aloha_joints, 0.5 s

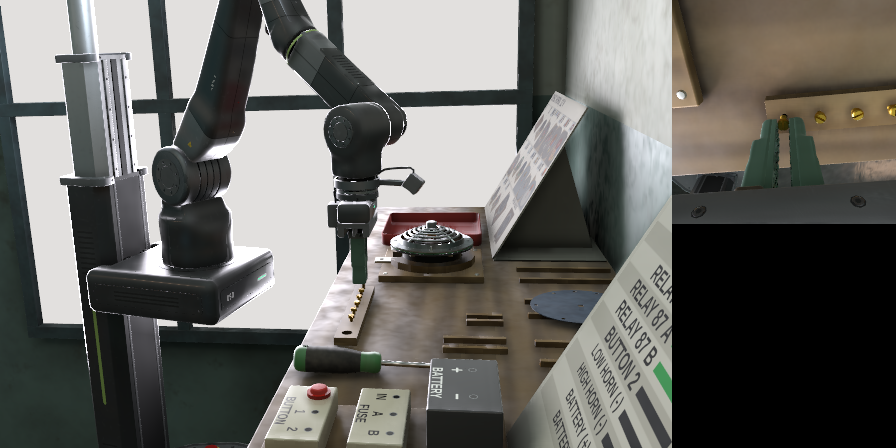R joints 19 38 89 0 53 -32, 496 -219 34, 0 0 -100, 22 -97 0, 8. Torso joints 424. Base. Camera 893 -1253 378, -38 90 -23, 92 38 -4
[0.330, 0.661, 1.555, -0.004, 0.925, -0.554, 0.07, 0.424, 0.000, 0.000, 0.000]

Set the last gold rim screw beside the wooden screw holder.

[0.330, 0.666, 1.554, -0.003, 0.921, -0.555, 0.00, 0.424, 0.000, 0.000, 0.000]
